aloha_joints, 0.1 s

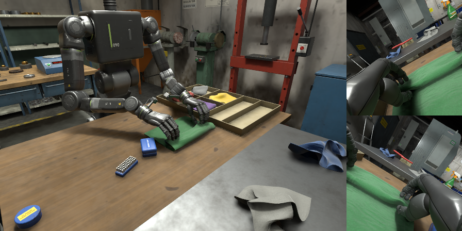R joints 9 15 -30 94 -22 -29 50, 527 -89 836, 53 20 -82, 83 5 55, 20, tips 15 29 125, 21 63 125, 4 64 125, -12 63 122, -28 65 110. L joints 10 17 -34 94 -25 -31 57, 527 84 836, 53 -20 -82, -83 4 -55, 23, tips 14 -26 125, 21 -64 125, 4 -65 125, -13 -64 121, -27 -67 110. Torso joints 370. Base. Camera 1051 -616 1272, -64 64 -42, 71 70 -2
[0.179, 0.290, -0.597, 1.635, -0.439, -0.538, 0.990, 0.24, 0.014, -0.026, 0.125, 0.021, -0.064, 0.125, 0.004, -0.065, 0.125, -0.013, -0.064, 0.121, -0.027, -0.067, 0.110, 0.150, 0.255, -0.530, 1.637, -0.384, -0.512, 0.872, 0.21, 0.015, 0.029, 0.125, 0.021, 0.063, 0.125, 0.004, 0.064, 0.125, -0.012, 0.063, 0.122, -0.028, 0.065, 0.110, 0.370, 0.000, 0.000, 0.000]

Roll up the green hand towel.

[0.224, 0.326, -0.638, 1.674, -0.324, -0.635, 0.950, 0.27, 0.015, -0.027, 0.124, 0.021, -0.067, 0.125, 0.004, -0.067, 0.125, -0.013, -0.068, 0.121, -0.027, -0.070, 0.110, 0.194, 0.296, -0.571, 1.679, -0.269, -0.619, 0.842, 0.27, 0.015, 0.027, 0.124, 0.021, 0.066, 0.125, 0.004, 0.066, 0.125, -0.012, 0.068, 0.122, -0.028, 0.069, 0.110, 0.370, 0.000, 0.000, 0.000]
